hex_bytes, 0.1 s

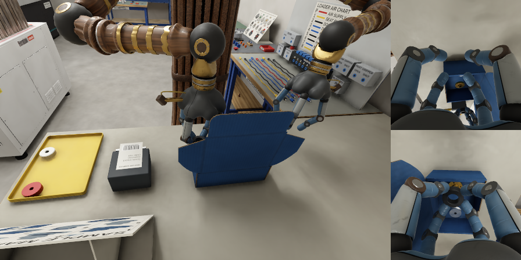R 33 402 435, 0 100 -4, 57 3 82, 37, tips 0 -31 178, 24 2 177, 1 25 178, -34 2 179. L 366 393 536, -15 98 -16, 82 4 -57, 55, tips 0 37 179, 37 0 179, 0 -37 179, -37 0 179. Base. Camera 549, 4 64 76, 100 -6 0

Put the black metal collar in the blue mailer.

7378DC83B800800800E24800800800800800800800800800800800800800800800800800800B84800800800800800800800800800800800800800800800
